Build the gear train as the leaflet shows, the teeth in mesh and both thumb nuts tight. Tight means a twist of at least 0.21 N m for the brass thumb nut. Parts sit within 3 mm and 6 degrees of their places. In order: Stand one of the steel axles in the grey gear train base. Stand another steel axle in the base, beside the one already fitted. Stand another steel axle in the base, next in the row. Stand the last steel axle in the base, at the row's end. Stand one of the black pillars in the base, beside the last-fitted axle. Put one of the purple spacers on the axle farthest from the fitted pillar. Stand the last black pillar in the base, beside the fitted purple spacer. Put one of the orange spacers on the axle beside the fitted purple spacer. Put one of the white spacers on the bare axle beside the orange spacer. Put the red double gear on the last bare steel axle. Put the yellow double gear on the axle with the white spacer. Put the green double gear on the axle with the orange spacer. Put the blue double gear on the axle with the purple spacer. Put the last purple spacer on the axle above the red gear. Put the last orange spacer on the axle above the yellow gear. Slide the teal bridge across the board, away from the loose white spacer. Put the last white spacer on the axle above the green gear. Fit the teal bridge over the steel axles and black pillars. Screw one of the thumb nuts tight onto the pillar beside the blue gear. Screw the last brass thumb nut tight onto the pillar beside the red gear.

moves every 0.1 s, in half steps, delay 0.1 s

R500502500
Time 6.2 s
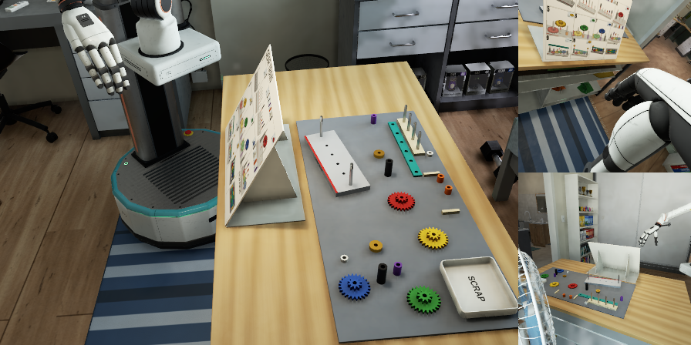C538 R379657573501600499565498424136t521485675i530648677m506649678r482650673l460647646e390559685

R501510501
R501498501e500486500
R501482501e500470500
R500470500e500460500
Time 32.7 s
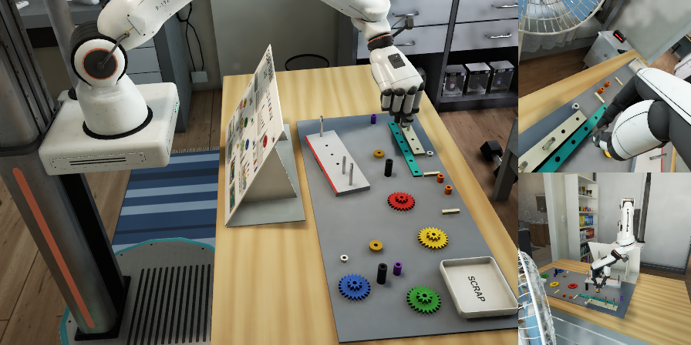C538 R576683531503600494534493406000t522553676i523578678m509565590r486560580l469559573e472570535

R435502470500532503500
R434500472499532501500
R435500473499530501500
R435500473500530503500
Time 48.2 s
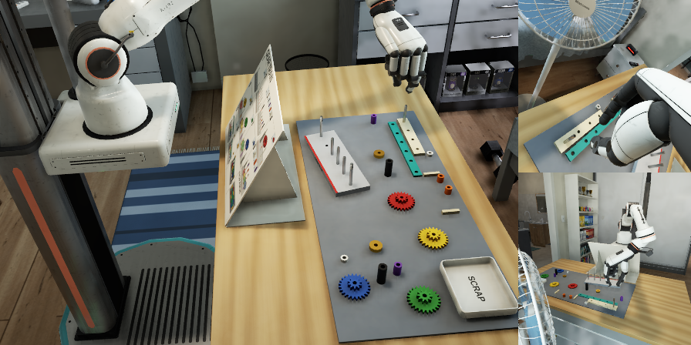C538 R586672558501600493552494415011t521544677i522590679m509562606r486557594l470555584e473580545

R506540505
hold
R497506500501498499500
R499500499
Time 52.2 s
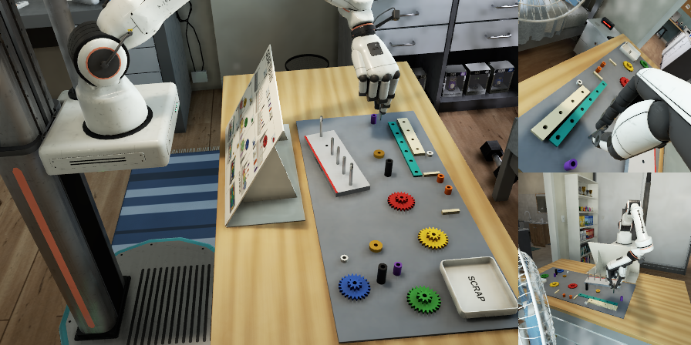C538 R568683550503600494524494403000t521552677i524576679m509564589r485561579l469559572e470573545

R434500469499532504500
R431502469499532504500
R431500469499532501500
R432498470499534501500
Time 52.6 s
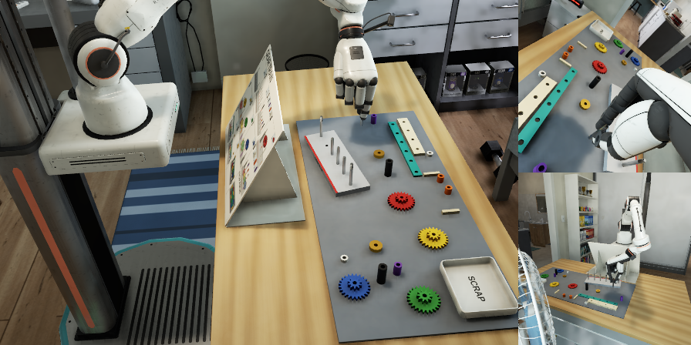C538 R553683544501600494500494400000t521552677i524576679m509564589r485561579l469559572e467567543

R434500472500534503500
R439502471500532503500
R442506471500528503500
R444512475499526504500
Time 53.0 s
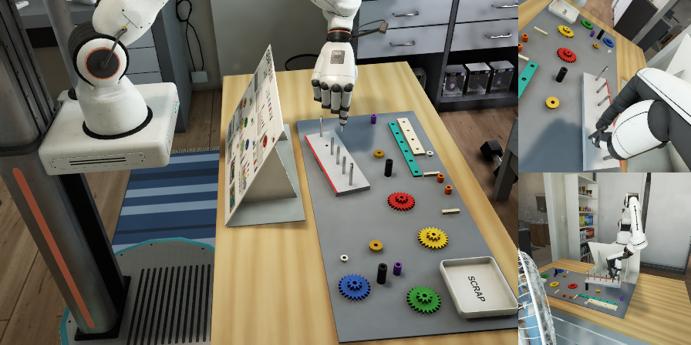C538 R538683537500600494474494404000t521552677i524576679m509564589r485561579l469559572e464561539

R457520482500520503500
R474530490500512503500
R487528493499506501500
R496516496
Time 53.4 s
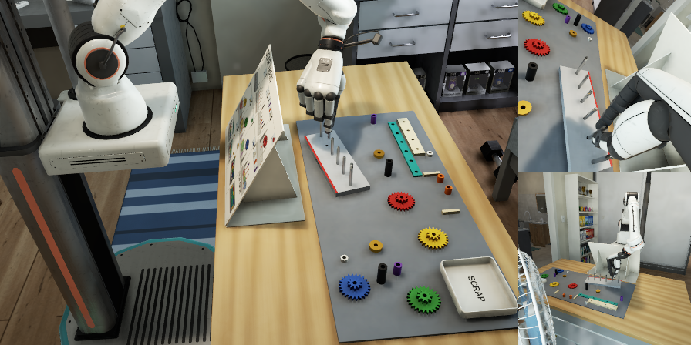C538 R531687534498600494463494407000t521552677i524576679m509564589r485561579l469559572e464561538

Rt503510497i501491497
R497500497501500501500
hold
hold
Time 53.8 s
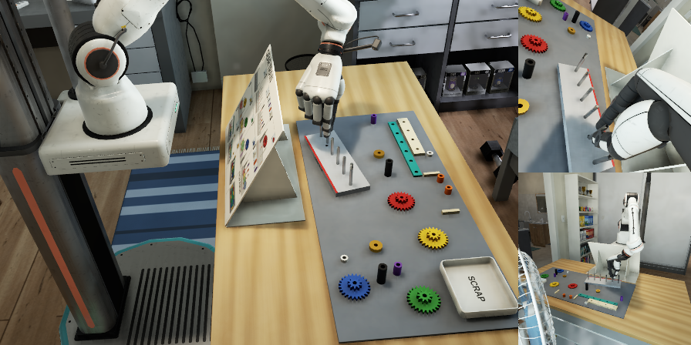C538 R530688534497600494462493408000t522552677i523576679m509564589r485561579l469559572e465562539

R497502497499500499500
R496502496494500497500
R493502496
R494504497499500499500
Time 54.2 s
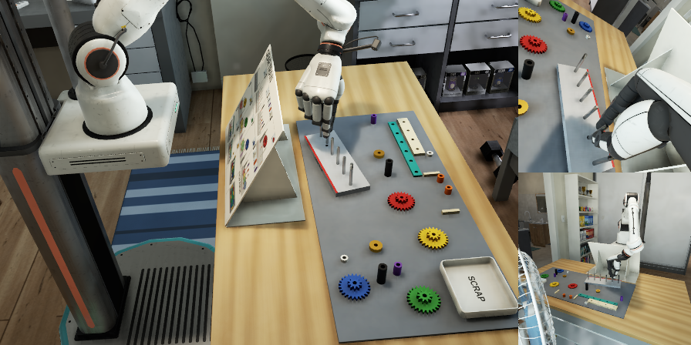C538 R530689533498600492462492408000t522552677i523576679m509564589r485561579l469559572e465562539

R497506497
R499506499
R499506499
R500508500
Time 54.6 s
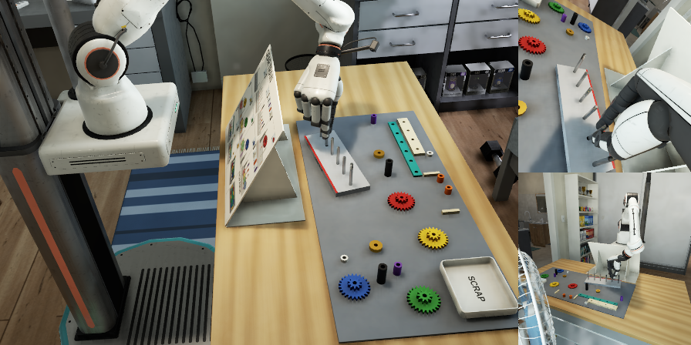C538 R530689533498600491462491408000t522552677i523576679m509564589r485561579l469559572e465562539

R499508499
R499508499
R499506499
R499506499
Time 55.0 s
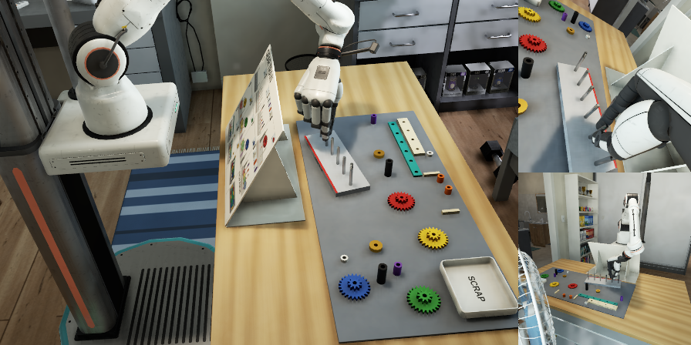C538 R530691533498600491462491408000t522552677i523576679m509564589r485561579l469559572e466563540

R499508499t501505499i501495499
R499508499t500501500i500499500
Rt500499500i500501500
R497502497t500498500i500502500
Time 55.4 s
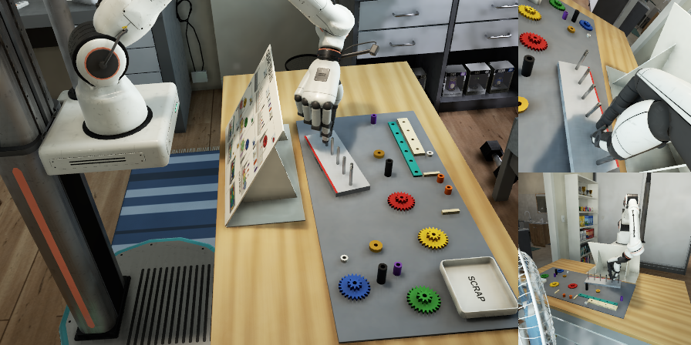C538 R530692533498600491462491408000t521551677i523577679m509564589r485561579l469559572e466564540

Rt500498500
Rt501499499i499509501
Rt501494499i499509498m500498505r500498503l500499502
Rt500491499i497519499m500499508r500497509l501497508
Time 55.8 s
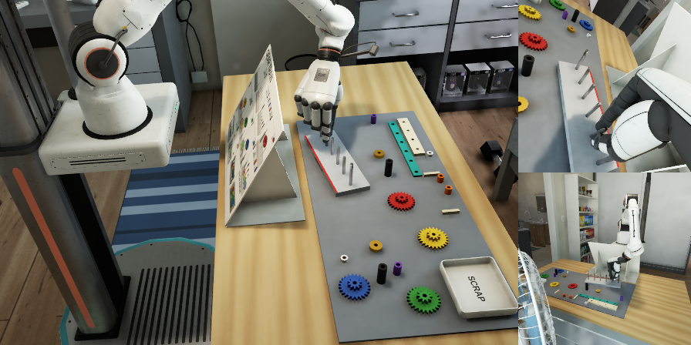C538 R530692533498600491462491408001t521548677i524575679m509564589r485561579l469559572e466564540

Rt499493500i497518500m500499508r500499507l501498505
Rt500499500i499507500m500500506r500499504l502497505
Rt500503500m499501505r500500503l501498504
Rm499500503
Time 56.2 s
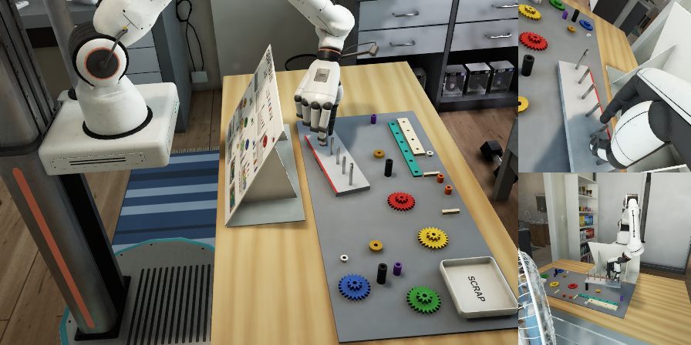C538 R530693533498600491462491408016t522541676i521593679m509563599r486558587l470556579e466564540

Ri500498500m500500503r500500503
R499494499m500500503r500500503l501500502
R499476499m500500503r500500503
R499452499r500500503l500501502
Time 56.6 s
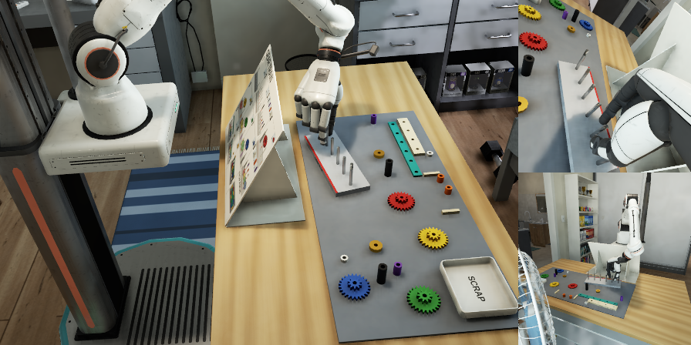C538 R530692533498600491462491408012t522543676i522590678m509563602r486558591l470555582e466564540

R503428494m500499502
R512418484
R534422466
R553440448503502500500t500497500i500503499
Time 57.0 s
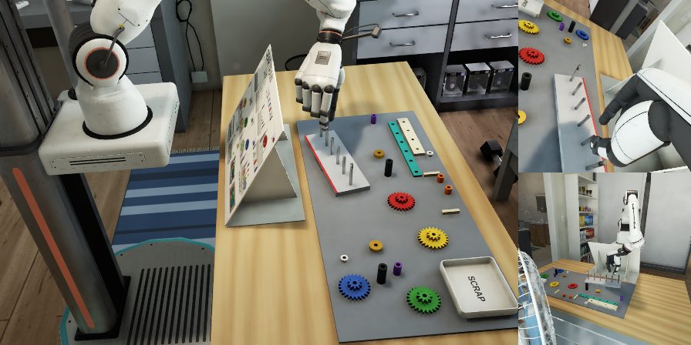C538 R531678532499600492462492408012t521543676i522590678m509562605r486558594l469555584e461557537

R571466435506502500500
R578488427i499503500
R580498427503500500500
R578506430504498498500
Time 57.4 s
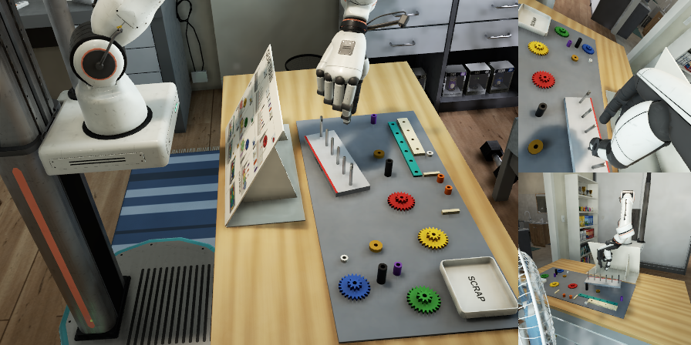C538 R547669518498600495461494408016t521540676i522593678m509562605r486558594l469555584e468561528

R578518430504498496500
R568536441504500496500
R552558455
R531568472
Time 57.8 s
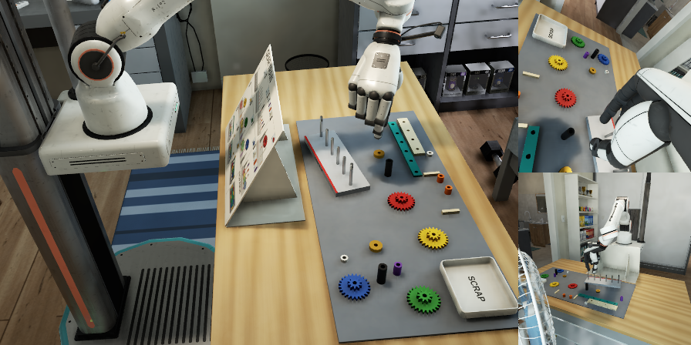C538 R563674505498600498461498408016t521540676i521593678m509562605r486558594l469555584e478575523

R514558485
R503538494
R499518499
hold
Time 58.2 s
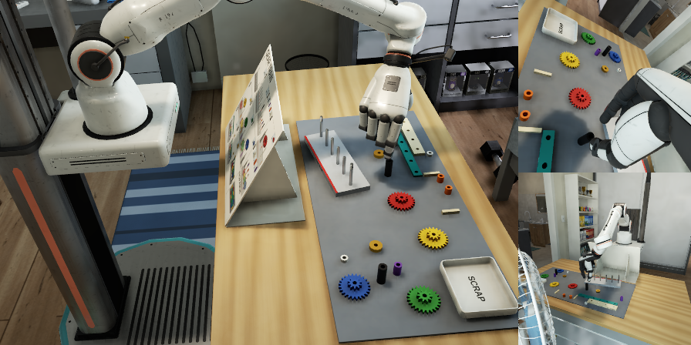C538 R566684502498600498461498408016t521540676i521593678m509562605r486558594l469555584e480580522

R499500499501500499500
hold
hold
R499514501
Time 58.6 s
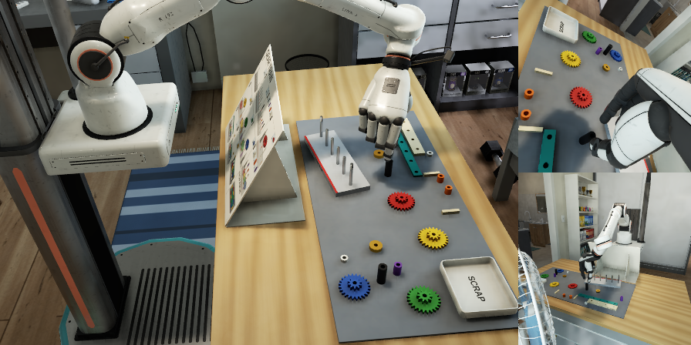C538 R566685502499600499461499408016t521540676i521593678m509562605r486558594l469555584e480580522

R499528501
R499538501
R497540500
R497534500
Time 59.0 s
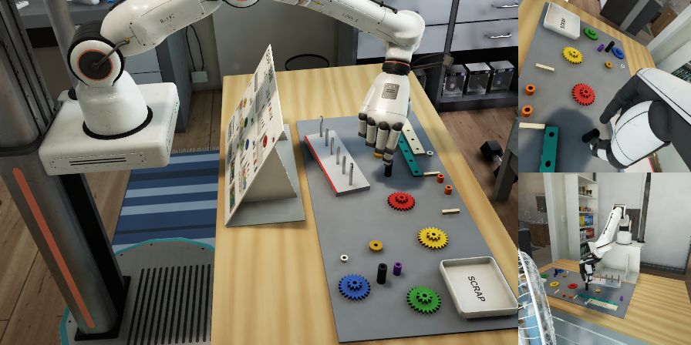C538 R567689503499600499461498408016t521540676i521593678m509562605r486558594l469555584e481583522

R499526499t500503500i500497500
R499516499t500505500i500495500
R499508499
Rt500504500i501494500
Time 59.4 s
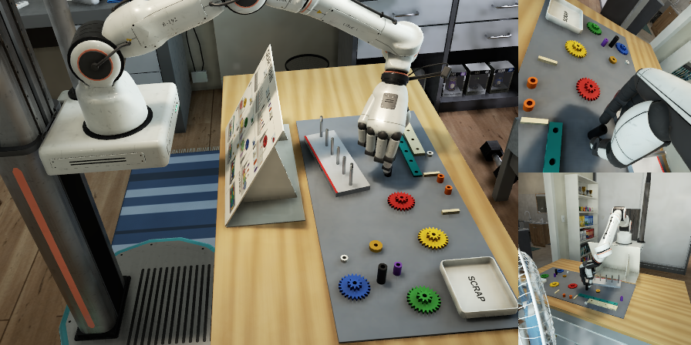C538 R567695503499600499461498408012t521543676i522591678m509562605r486558594l469555584e482586523

Rt500503500i501495500
Rt500503500i501495500
Rt499504500i500495500
R497502500t500504500i500499500
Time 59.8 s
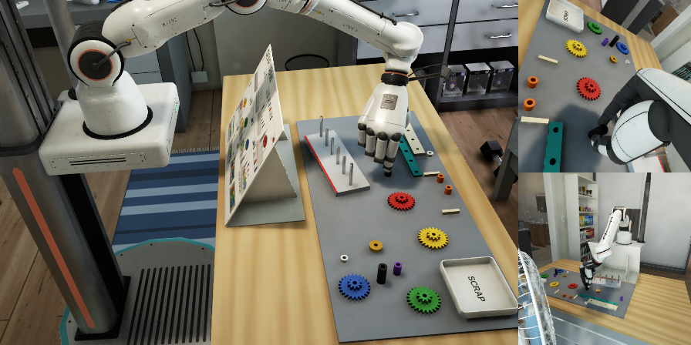C538 R567696503499600499461499408005t522547677i523584678m509562605r486558594l469555584e482586523

Rt500502499i500496498m500500499r500500499
Rt501505498i501493497m500500496r500500496l501501497
Rm500499495l501501496
R499498499t501507498m500500495r500500496
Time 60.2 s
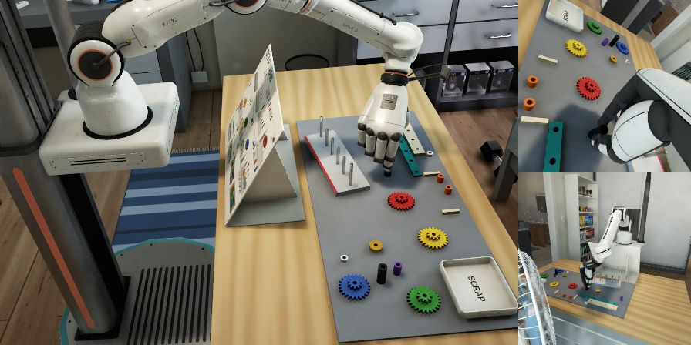C538 R566696503499600499461499408004t521547676i522583678m509562604r486558593l470556584e482586523

R499484499m500500495r500500496l501501496
R496466502m500500496r500500496
R478454518t500506499m500500496r500501496l501501497
R460450537m500500496r500501496l500501497
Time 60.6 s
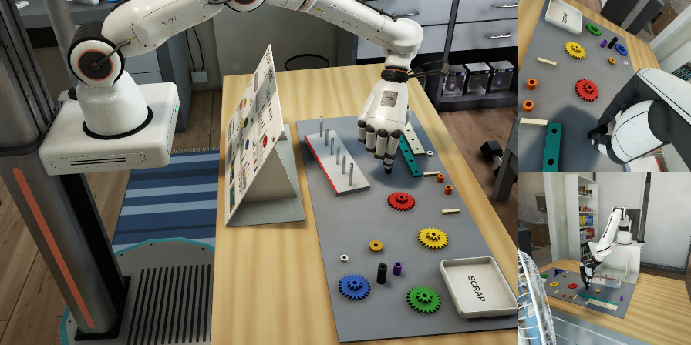C538 R566692503499600499461499408003t522548676i523582678m509562598r486558587l470557578e481584523

R446456556497500500500
R438460568m500500496r500501496l500501497
R434466572497500503500
R434466572m500501497r499502498l500501498
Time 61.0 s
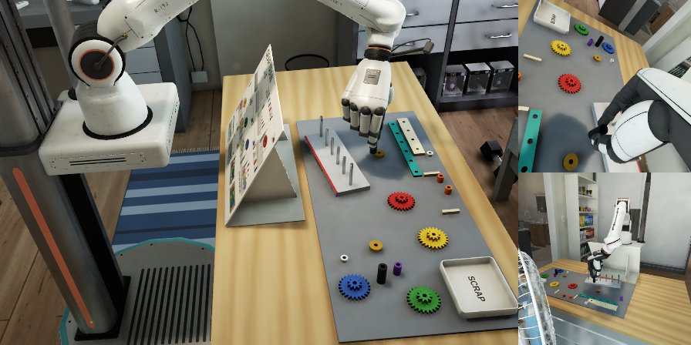C538 R556682514500600498461498408003t522548677i523582678m509562594r486559583l470558575e474570528

R435468571499500504500
R436466566
R433466566497500503500
R433468566
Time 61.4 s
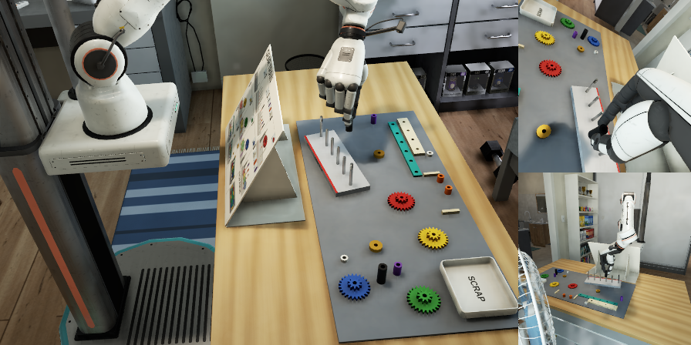C538 R542675529499600497462497408004t522548677i523582678m509564591r485560581l469559573e465560534

R437476562
R443486553500502503500
R462506533
R484524515500500503500
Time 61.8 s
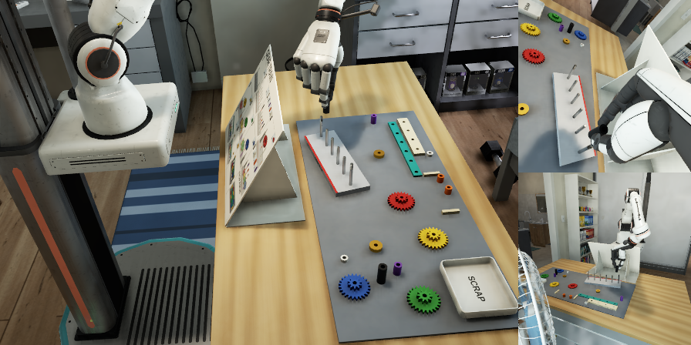C538 R529669543499600495462495408004t522548677i523582678m509564591r485560581l469559573e457553539

R494524503
hold
hold
hold
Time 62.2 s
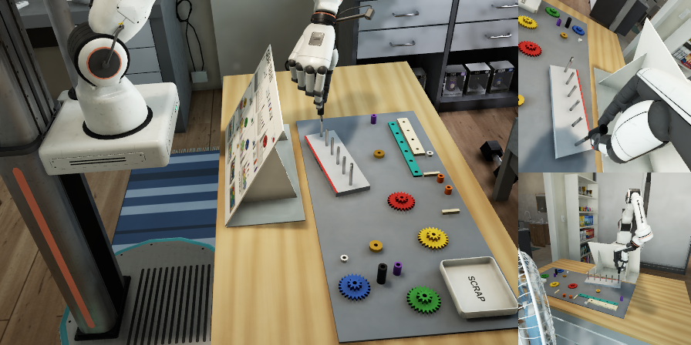C538 R527672545498600495462494408004t522548677i523582678m509564591r485560581l469559573e458554541

hold
R497504494507500498500
R498508493510500495500
R498508493507500495500
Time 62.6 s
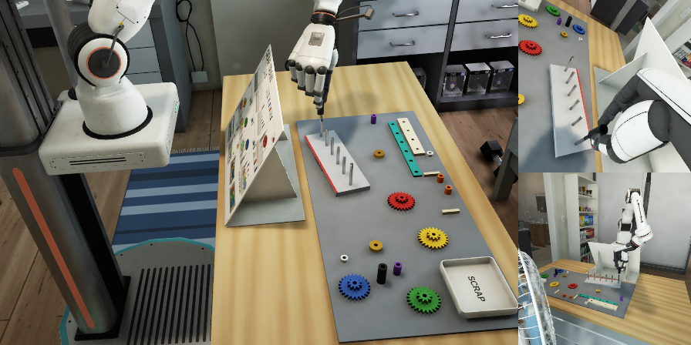C538 R527673545499600498462497408004t522548677i523582678m509564591r485560581l469559573e457553539

R498510496504500498500
R499510499
R499508499
R497506497t499506498m500500499r500501499
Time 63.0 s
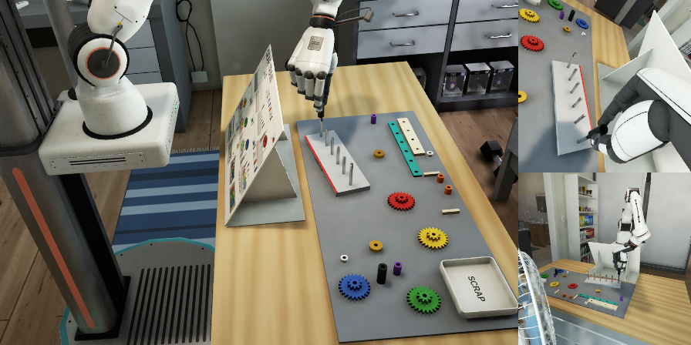C538 R527675544500600500462500408004t522548677i523582678m509564591r485560581l469559573e457553539

R497506497t499505498i501496499
R497510497t499503499i501498500m500500502r500500501l501499501
R497512497m500499504r500499503l501498503
R497512497i500497499m500499504r500498504
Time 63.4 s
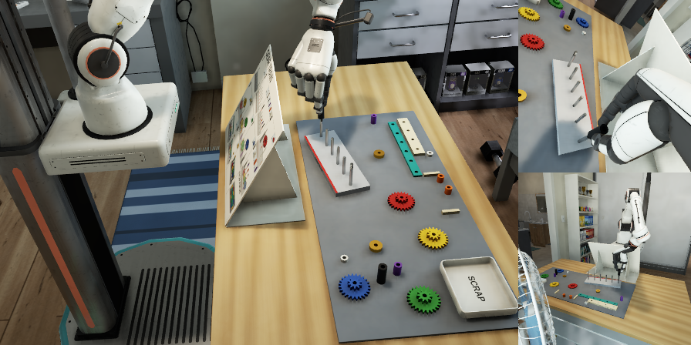C538 R527676544500600500461500408004t521548676i523583678m510564591r486561581l469559573e457553539

R499510499i500496499m500499503l501499503
R499510499
R499512499
R499512499
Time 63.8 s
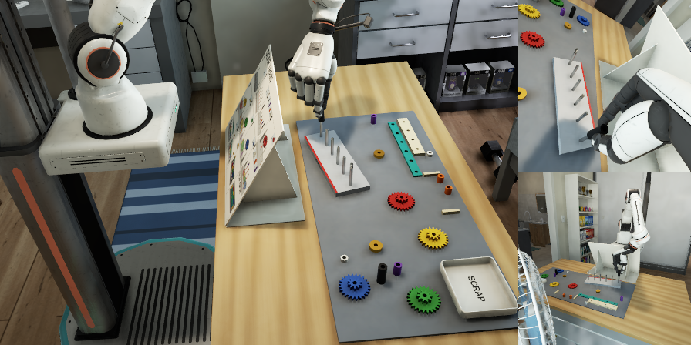C538 R527678544500600500462500408003t521548676i523583678m510562595r486559585l470557577e458554539

R499512499
R499512499m499500501r500500501
R497512497
R497512497
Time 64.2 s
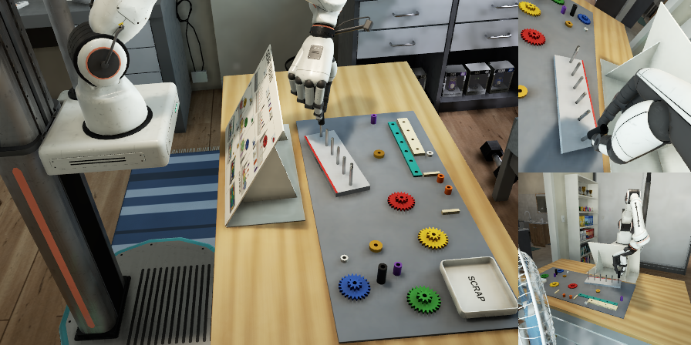C538 R527681544500600500461500408003t521548676i523583678m509562595r486559585l470557577e459556540

R497512497
R497514497
R497512497
R497512497t500505499
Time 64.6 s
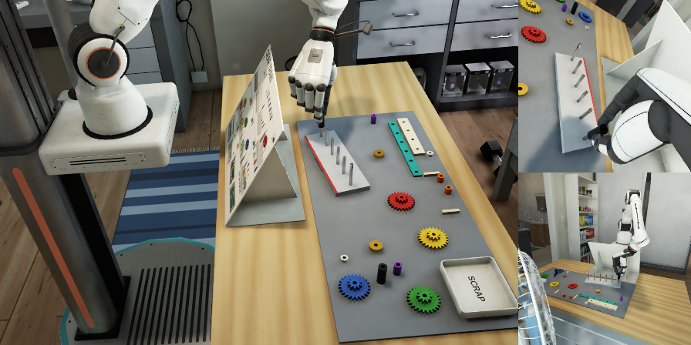C538 R527683544500600500462500408003t521548676i523583678m509562596r486559586l470557577e460557540

R499512499i500496499m500500499r500500499
R499512499t500506499i500495499m500501498r500501498l500501499
R499510499t501507498i501494498m500501497r500501497l500501498
R497510497t500505499i500496499
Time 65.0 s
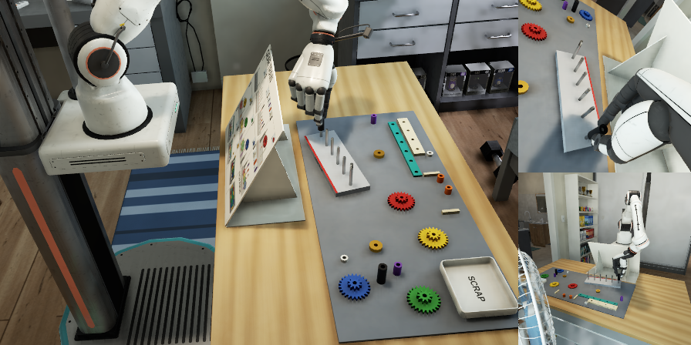C538 R527686544500600500461500408003t521548677i523582678m509562595r486559585l470557577e461558541

R496512499t500504499i500497499m500500501r499500500l501500500
R497512500r500499501l501499501
R499512499m500499502r500499502l501499502
R499510499t500505499
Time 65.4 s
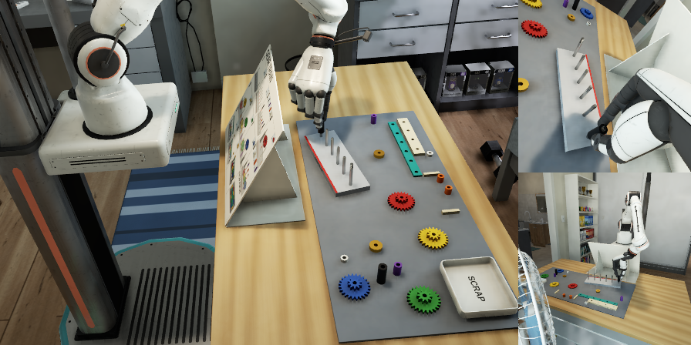C538 R527688545500600500461500408004t522548677i522582678m509563594r486559584l470558576e461559541

R497510497t500504499m500500501
R498512496m500500501
R498512496t500503499i501498499
R499510499t500501500i500499500
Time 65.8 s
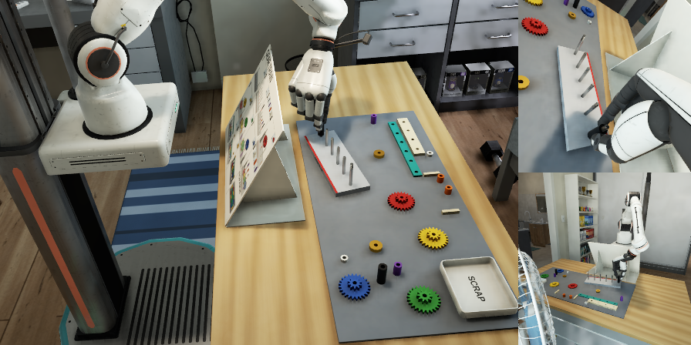C538 R527690544500600500462500408003t522548677i522582678m509562596r486559585l470557577e462560542

R499506499t500500499i500501500m500500499
Rt500499500i499502500m500500499
Rt500498500i499502500
Rt500498500i499503500
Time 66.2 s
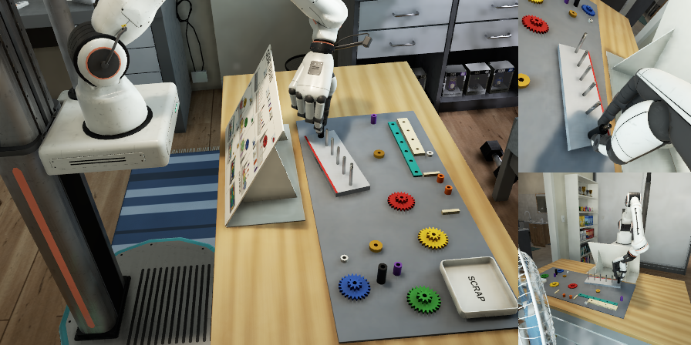C538 R527692544500600500462500408005t522547676i523583678m509562595r486559585l470557577e463561542

Rt500495500i499507500m500500501r500500501l500500501
Ri499507500m500500503r500500503l500499502
Rm500501505r500501504
Rm500501505r500500503l500500502
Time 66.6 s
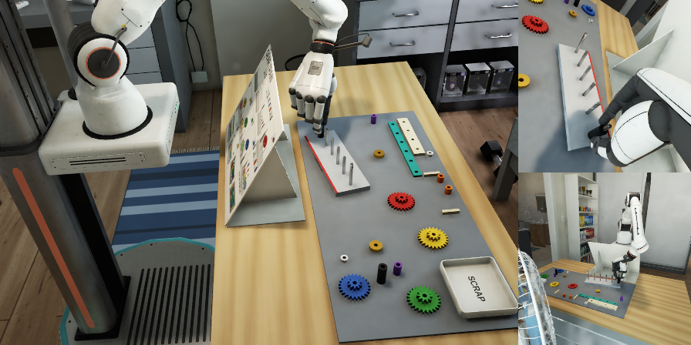C538 R527692544500600500462500408013t522542677i522590678m509562598r486559587l469556579e463561542

R497488497m500500503r500500503l500500502
R497470497m499500503r500500503l501500502
R504446501500498500500m499500503r500500503l501500502
R510430507500494500500r500499502l501500502
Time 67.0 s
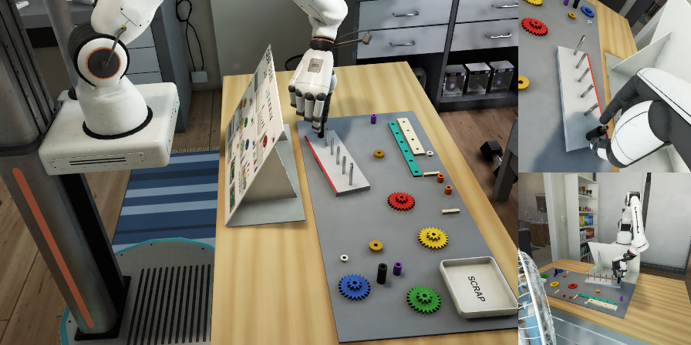C538 R527687544500600500462500408015t522541677i521592678m509563602r486559591l469556581e461558541

R530426517500488500500m500500502l500500502
R555436526497480500500m500499502r500499501
R572460534497474500500r500499501l500499502
R581482539499470501500
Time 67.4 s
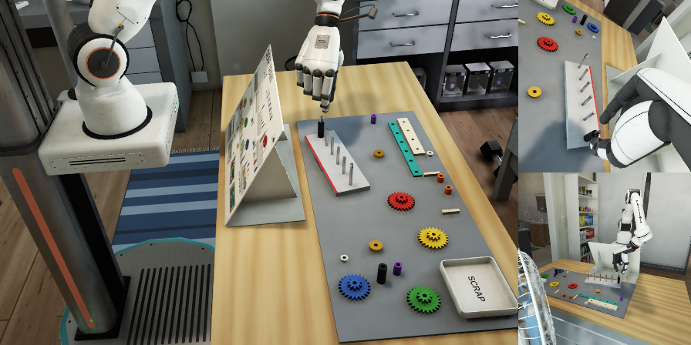C538 R534673548500600500470500405015t522541677i521592678m509562605r486558593l469556583e459556541

R587496542500468500500
R591504543499466499500
R588520540500466497500
R581538536500470497500
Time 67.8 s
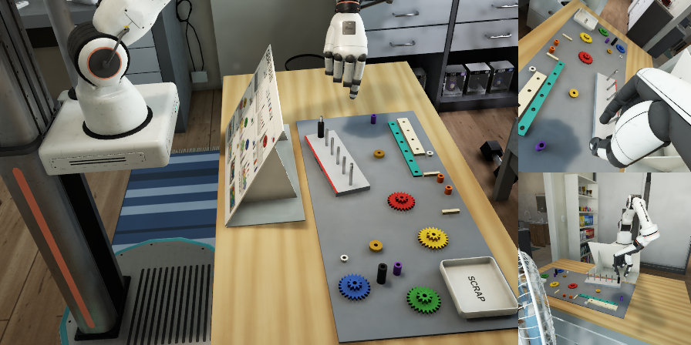C538 R553671557499600499493498400014t522541677i521592678m509562605r486557594l469555585e465567546

R562556527501476496500
R540568518501484496500
R523564510501490496500
R510550504
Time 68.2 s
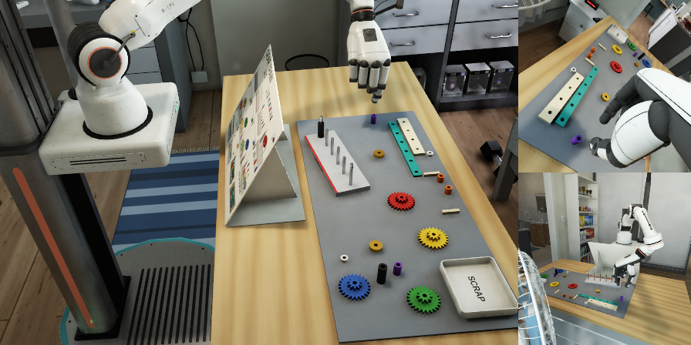C538 R566681563499600498511498401014t522541677i521592678m509562605r486557594l469555585e472583550

R503530500
hold
hold
R499500499
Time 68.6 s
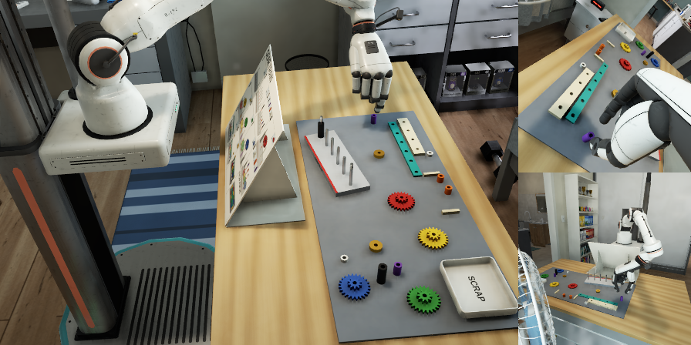C538 R568688564500600498512498401014t522541677i521592678m509562605r486557594l469555585e473587551

hold
R499510499
R499520499
R497532497
